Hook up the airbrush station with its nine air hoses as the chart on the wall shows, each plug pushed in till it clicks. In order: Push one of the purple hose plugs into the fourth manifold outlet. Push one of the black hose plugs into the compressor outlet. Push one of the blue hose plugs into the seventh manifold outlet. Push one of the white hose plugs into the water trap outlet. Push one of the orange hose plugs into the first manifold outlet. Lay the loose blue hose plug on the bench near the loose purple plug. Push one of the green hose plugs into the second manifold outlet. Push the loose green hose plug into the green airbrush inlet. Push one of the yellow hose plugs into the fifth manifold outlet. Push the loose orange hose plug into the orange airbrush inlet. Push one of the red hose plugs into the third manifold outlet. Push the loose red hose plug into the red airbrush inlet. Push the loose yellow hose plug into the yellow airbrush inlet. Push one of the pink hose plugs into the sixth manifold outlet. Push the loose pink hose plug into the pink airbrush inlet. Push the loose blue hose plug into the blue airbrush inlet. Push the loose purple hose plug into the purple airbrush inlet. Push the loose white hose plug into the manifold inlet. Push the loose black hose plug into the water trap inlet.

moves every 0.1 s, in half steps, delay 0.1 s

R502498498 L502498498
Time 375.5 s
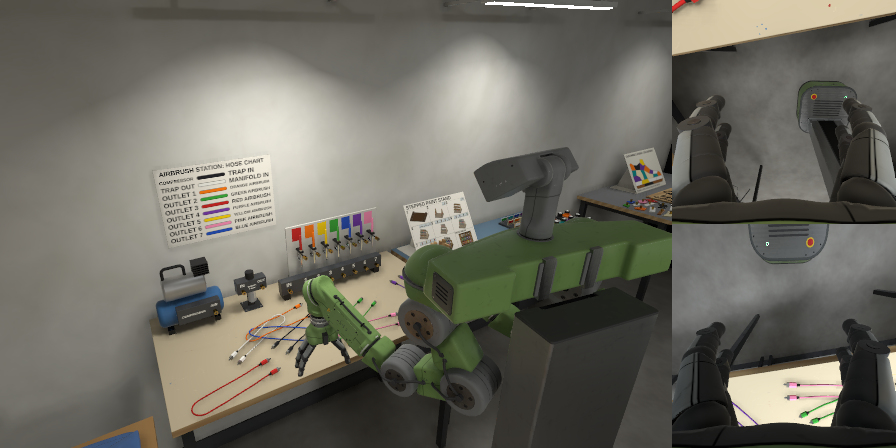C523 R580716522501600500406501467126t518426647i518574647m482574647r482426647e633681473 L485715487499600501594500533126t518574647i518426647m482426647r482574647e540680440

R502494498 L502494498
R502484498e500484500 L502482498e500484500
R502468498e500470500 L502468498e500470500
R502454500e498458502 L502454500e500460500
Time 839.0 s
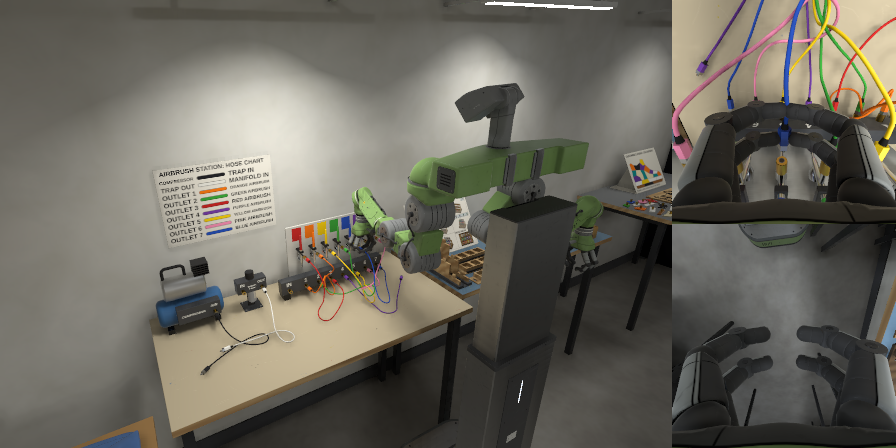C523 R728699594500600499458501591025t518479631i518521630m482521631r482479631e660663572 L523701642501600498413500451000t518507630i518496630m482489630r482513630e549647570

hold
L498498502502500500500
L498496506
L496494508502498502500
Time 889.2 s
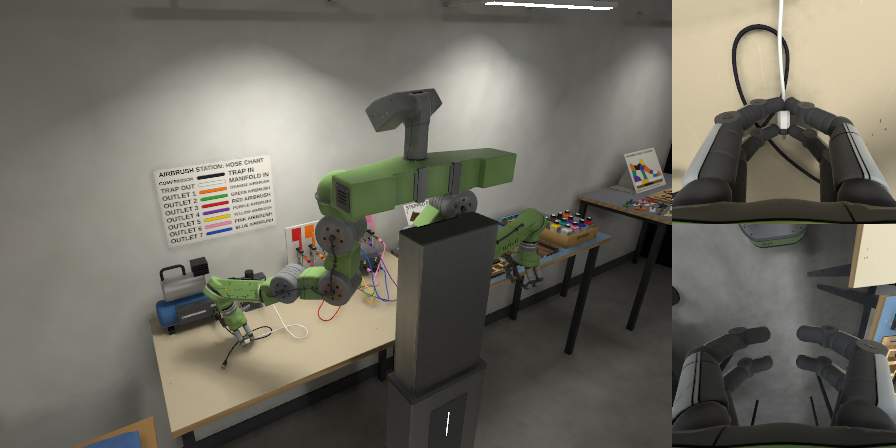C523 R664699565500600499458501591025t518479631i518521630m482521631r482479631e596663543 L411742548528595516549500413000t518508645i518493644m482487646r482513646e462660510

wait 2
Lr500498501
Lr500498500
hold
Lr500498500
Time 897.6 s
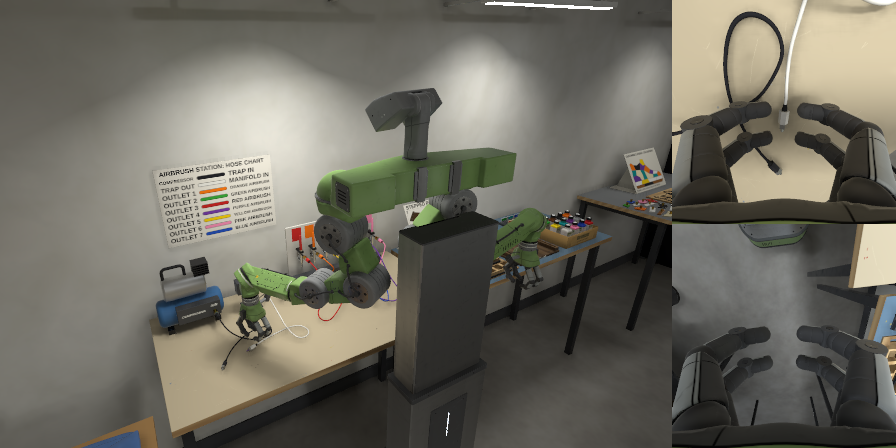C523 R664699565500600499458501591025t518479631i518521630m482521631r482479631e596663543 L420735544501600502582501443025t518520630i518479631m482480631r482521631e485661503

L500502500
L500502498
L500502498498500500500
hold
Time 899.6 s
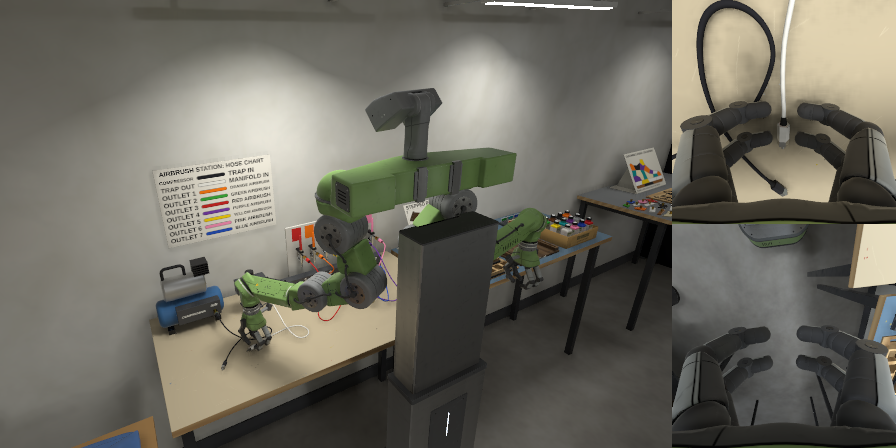C523 R664699565500600499458501591025t518479631i518521630m482521631r482479631e596663543 L420745544502600501577499436025t518520630i518479631m482480631r482521631e483664504

L502512500t500495500i500505500m500505500r500495500
Lt500496500i500505500m500505500r500495500
Lt500497500i500505500m500505500r500495500
Li500505500m500505500r500495500
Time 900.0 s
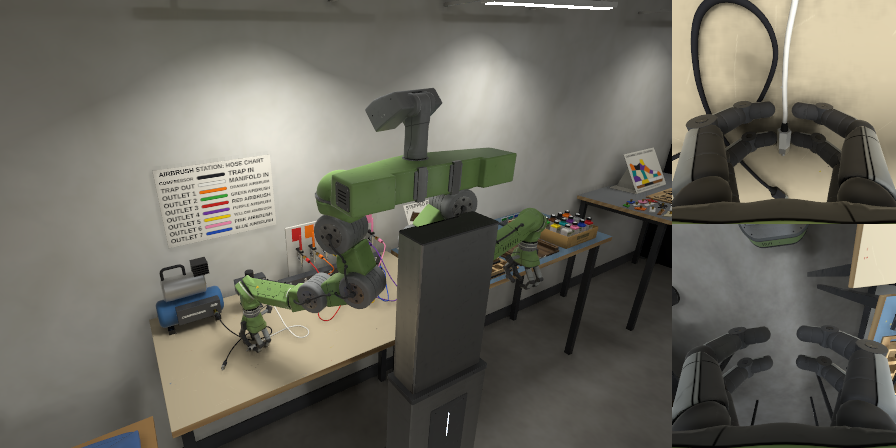C523 R664699565500600499458501591025t518479631i518521630m482521631r482479631e596663543 L420747544501600502577500436015t518515631i518484631m482485631r482515631e483665504

Lt500497500i500506500m500501500r500499500
Lt500497499i500506499m500500499
Lt500496499i500506499r500501499
Lt500496499i500506499
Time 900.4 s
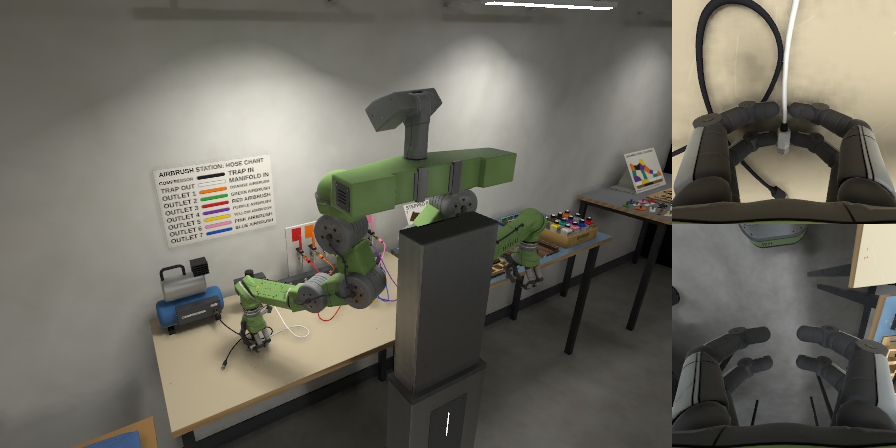C523 R664699565500600499458501591025t518479631i518521630m482521631r482479631e596663543 L420747544501600502577500436007t518511631i518488631m482486631r482514631e483665504

hold
Lt500497500i500501500
Lt500497500
L504500496t500496500
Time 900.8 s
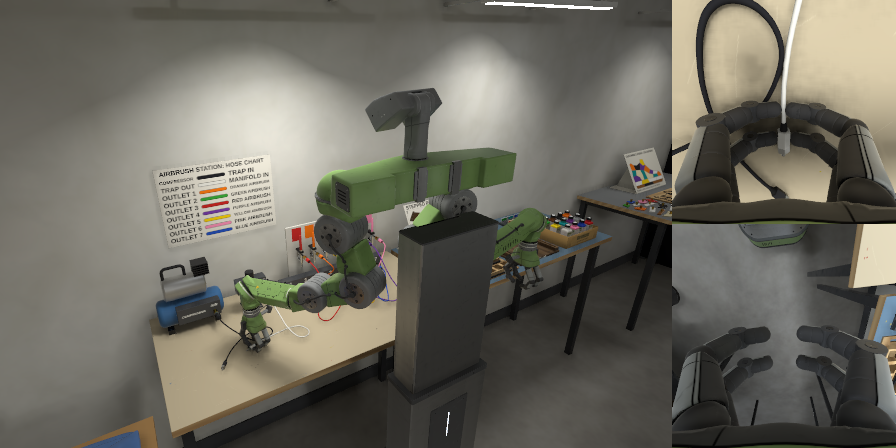C523 R664699565500600499458501591025t518479631i518521630m482521631r482479631e596663543 L420747544501600502577500436003t518508631i518489631m482486631r482515630e483665504

L502498496t500496500
L502494496t500496500
L502488498t500496499
L500480500t500495499
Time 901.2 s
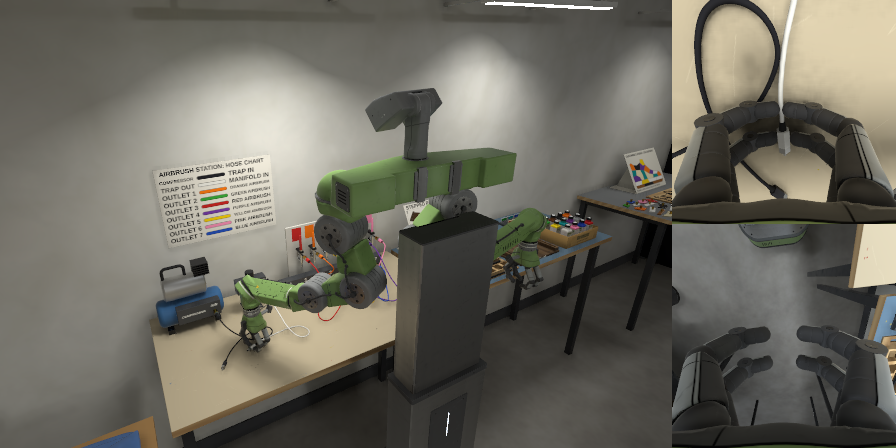C523 R664699565501600499458501591025t518479631i518521630m482521631r482479631e596663543 L421746543502600502577500436001t518505632i518488632m482486631r482515630e483665504

L500474500t500497497i500507496m500505498r500496498
L502474498t500491492i500518489m500515492r500485492
L500476498t500485486i500527480m500524484r500476484
L500486500t500484487m500523484
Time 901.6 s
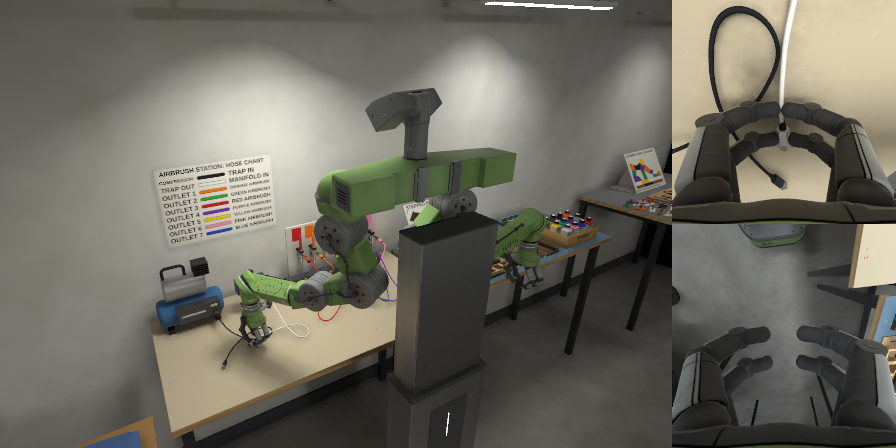C523 R664699565501600499458501591025t518479631i518521630m482521631r482479631e596663543 L421741544501600502577500436000t518504631i518489631m482487630r482512629e484663504

L500494500i500525481m500524483r500478485
Lt500484487i500525481m500525482r500478484
Lt500483487r500477484
Lt500483486i500526480m500526481r500476483
hold
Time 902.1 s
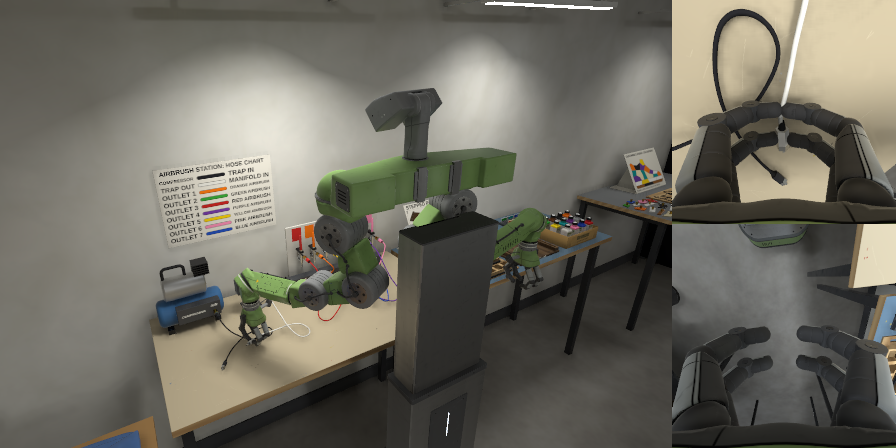C523 R664699565501600499458501591025t518479631i518521630m482521631r482479631e596663543 L420740544502600502577500436000t518504630i518491630m482487630r482511629e484662504

L500500500
hold
Lr500477484
L500500498
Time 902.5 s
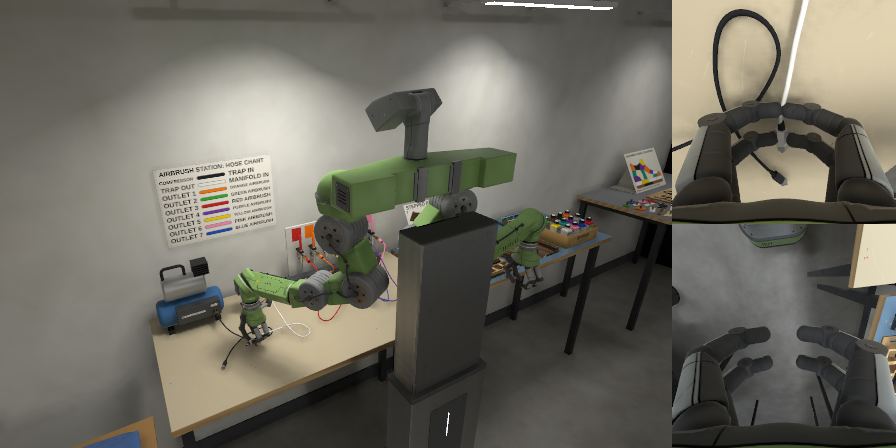C523 R664699565500600499458501591025t518479631i518521630m482521631r482479631e596663543 L420740544502600502577500436000t518504630i518491630m482487631r482511629e484663504

hold
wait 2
L500484498500510500500
L500466500500524500500
L504440502500544500500
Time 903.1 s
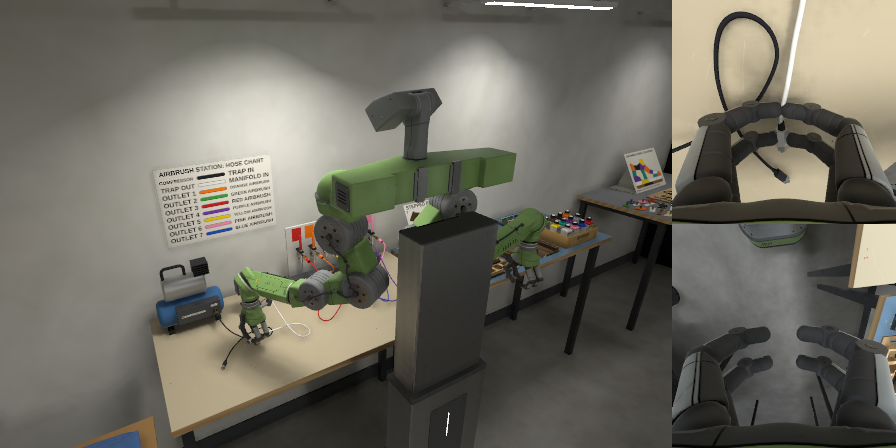C523 R664699565501600499458501591025t518479631i518521630m482521631r482479631e596663543 L420738544502600502573500432000t518504630i518491630m482487631r482511629e484662504

L512418508500560500500e510494496
L522406520500570500500
L533408533498574498500
L547418549498574498500
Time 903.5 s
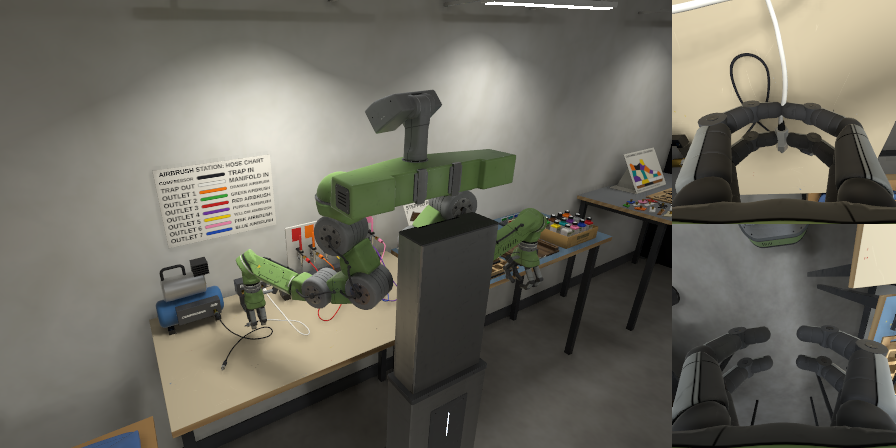C523 R664699565501600499458501591025t518479631i518521630m482521631r482479631e596663543 L424721547501600501536501407000t518504630i518491630m482487630r482511629e487660503

L559432561500574498500
L567440569500576498500
L571444571500576498500
L573448571500576498500
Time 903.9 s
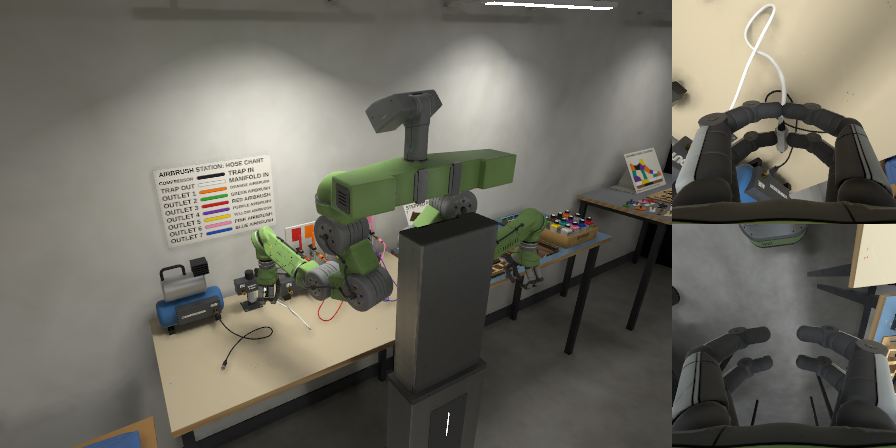C523 R664699565501600499458501591025t518479631i518521630m482521631r482479631e596663543 L437706560501600500481500402000t518504630i518491630m482487630r482511629e489655505

L575452565500576498500
L579466554500576498500
L579488536500572498500
L568518515500560498500
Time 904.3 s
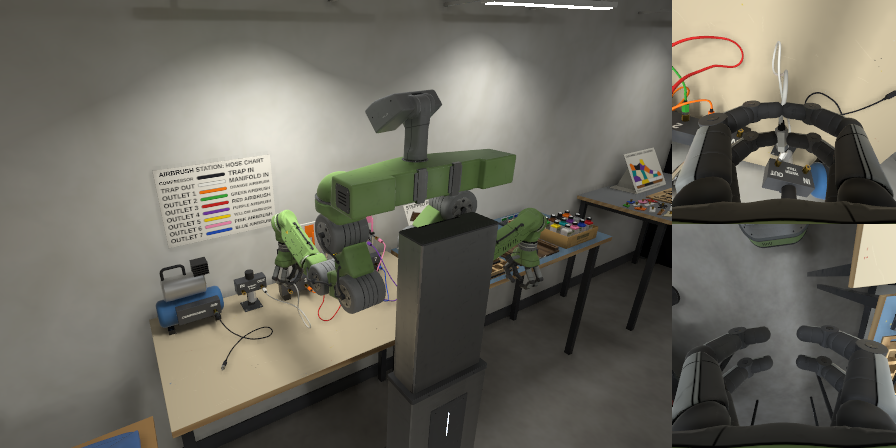C523 R664699565501600499458502591025t518479631i518521630m482521631r482479631e596663543 L453698573501600499431499428000t518504630i518491630m482487631r482511629e491654509

L550548499500546498500
L526568497500528498500
L506574502
L496576510502502500500m500527480
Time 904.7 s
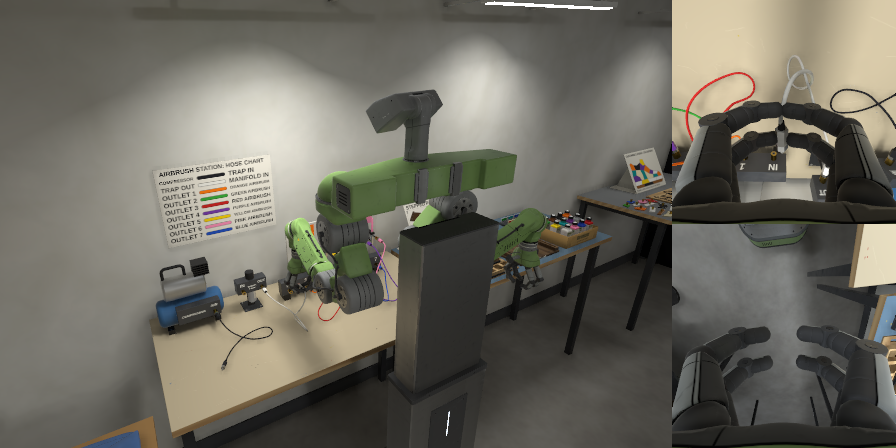C523 R664699565500600499458501591025t518479631i518521630m482521631r482479631e596663543 L462709574501600498413500450000t518504630i518491630m482487631r482511629e495661507

L492572518
L487560528
L481546540
L477534554
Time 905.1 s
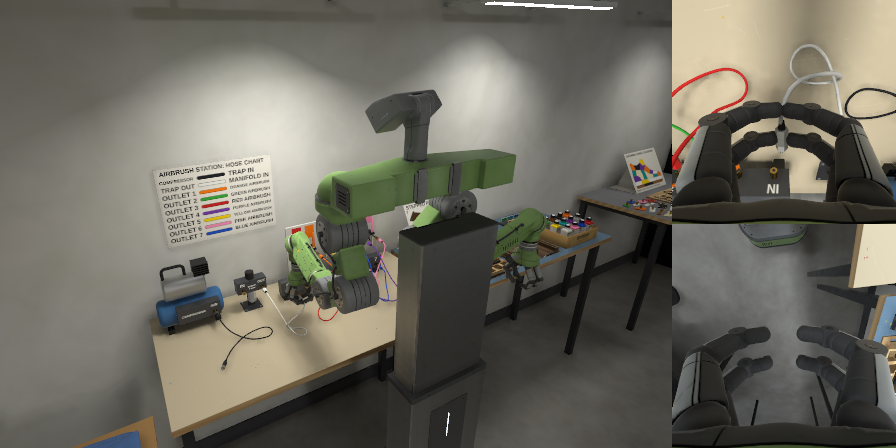C523 R664699565500600499458501591025t518479631i518521630m482521631r482479631e596663543 L460723579501600498413500451000t518504630i518491630m482487631r482511629e493667510

L475528564
L475528564
L479532560
L483530552
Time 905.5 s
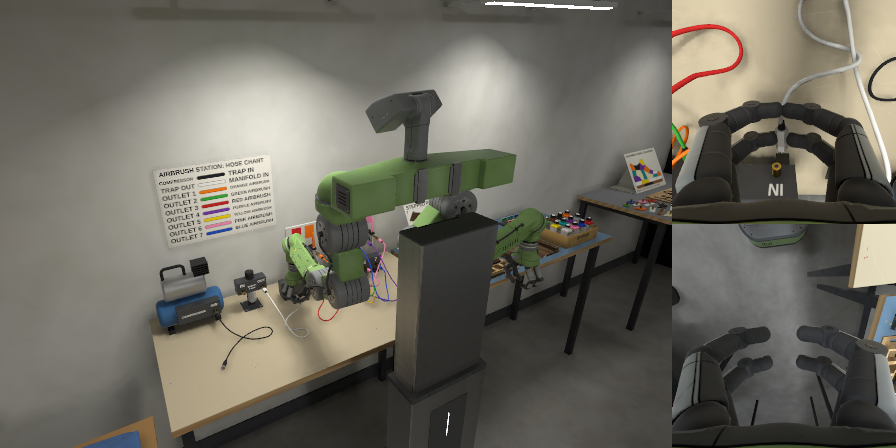C523 R664699565500600499458501591025t518479631i518521630m482521631r482479631e596663543 L454732594501600498413500451000t518504630i518491630m482487631r482511629e487668525

L485524544
L489516530
L494506516
L496500506
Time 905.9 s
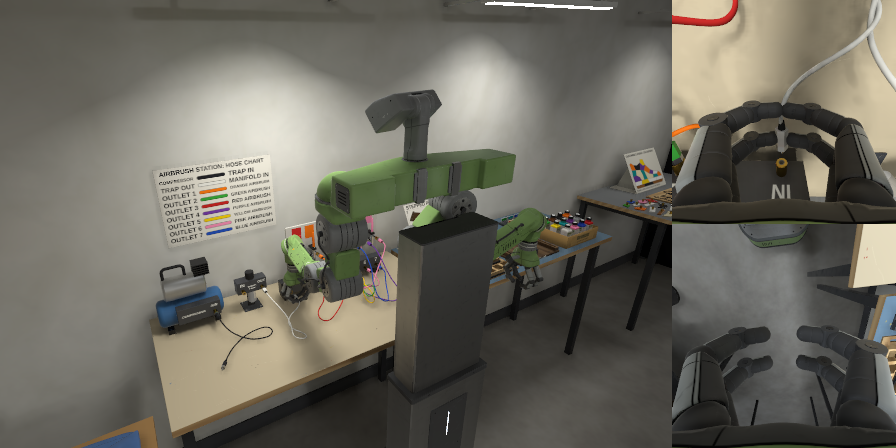C523 R664699565500600499458501591025t518479631i518521630m482521631r482479631e596663543 L452736601501600498413500451000t518504631i518491630m482487631r482511629e484667531

hold
hold
hold
L494496508e494480512
